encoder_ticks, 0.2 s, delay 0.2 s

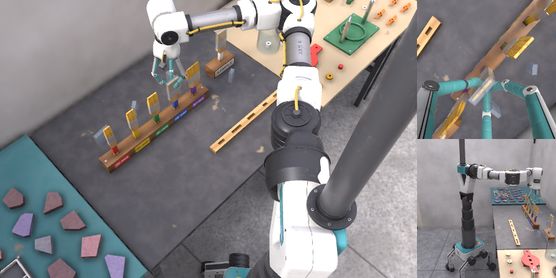R joints 84 97 -83 117 91 -89 49, 380 -563 183, 0 1 -100, 87 -49 -1, 8, tips 0 -17 199, 3 6 199, -7 4 197. Torso joints 366. Base. Camera 185 285 1188, 4 -53 -84, -100 -8 0
3002,3154,1107,3378,3082,1034,2605,8,0,-17,199,3,6,199,-7,4,197,366,0,0,2048

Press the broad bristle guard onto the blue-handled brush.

3008,3156,1122,3379,3091,1014,2605,11,0,4,191,-14,-14,189,8,-8,189,366,0,0,2048
